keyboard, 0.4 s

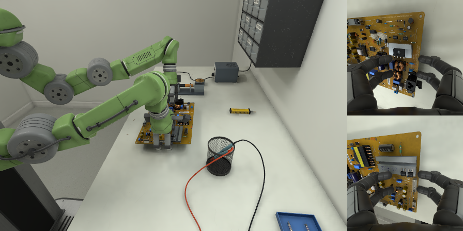R -42 451 522, 9 94 32, -13 33 -94, 48, tips 18 -32 131, 18 32 130, -18 33 131, -18 -32 131. L -33 451 752, -2 94 -34, 16 34 93, 49, tips 18 33 133, 18 -32 131, -18 -32 131, -18 33 131. Camera 504, -2 56 83, 100 4 0

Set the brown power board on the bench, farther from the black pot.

R> d14 f7 w59 e1 l1 x15 L> d19 f8 w58 e1 l1 x15
